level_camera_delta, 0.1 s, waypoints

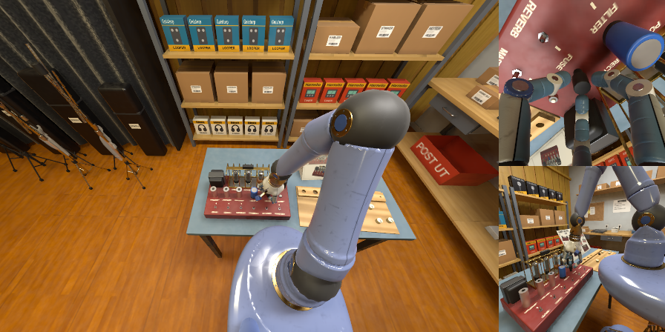R 93 697 382, -7 98 19, -22 -20 96, 28, tips 0 -24 146, 19 11 146, -19 11 146. Base. Head 0 52. Camera 795, 0 79 61, 100 0 0

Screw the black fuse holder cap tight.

R500506500500500500502t500500500i501500500m500500500 B500501500 E498500
